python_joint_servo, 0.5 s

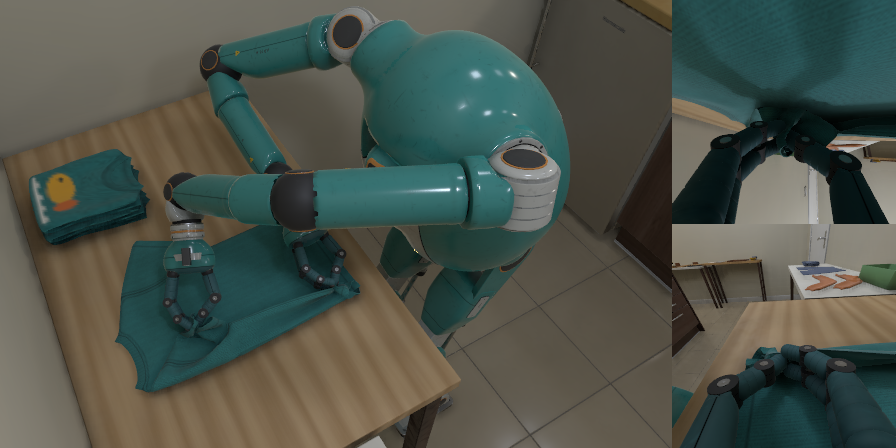R joints 69 59 -86 130 22 -6 119, 291 54 832, 0 94 -34, 100 0 0, 0, tips 0 -5 142, 12 5 144, -12 6 144. L joints 117 1 -113 52 -97 100 -127, 554 17 845, 32 72 -62, -92 38 -3, 0, tips 0 7 143, 12 -6 145, -12 -8 145. Torso joints 427. Base. Camera 611 640 1793, -32 -56 -76, -87 49 0
right.servo_j([1.199, 1.023, -1.505, 2.266, 0.381, -0.101, 2.085])
right.gripper.move(0.000)
right.move_thumb(0.000, -0.005, 0.142)
right.move_index(0.012, 0.005, 0.144)
right.move_middle(-0.012, 0.006, 0.144)
left.servo_j([2.049, 0.014, -1.970, 0.916, -1.692, 1.742, -2.217])
left.gripper.move(0.000)
left.move_thumb(0.000, 0.007, 0.143)
left.move_index(0.012, -0.006, 0.145)
left.move_middle(-0.012, -0.008, 0.145)
torso.move(0.427)
base.move(0.000, 0.000, 0.000)

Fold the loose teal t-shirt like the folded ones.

right.servo_j([1.192, 1.027, -1.508, 2.263, 0.378, -0.092, 2.080])
right.move_thumb(0.000, 0.013, 0.131)
right.move_index(0.012, -0.009, 0.137)
right.move_middle(-0.012, -0.009, 0.137)
left.servo_j([2.022, -0.032, -1.979, 0.843, -1.701, 1.733, -2.238])
left.move_thumb(0.000, -0.002, 0.139)
left.move_index(0.012, 0.000, 0.142)
left.move_middle(-0.012, 0.000, 0.141)
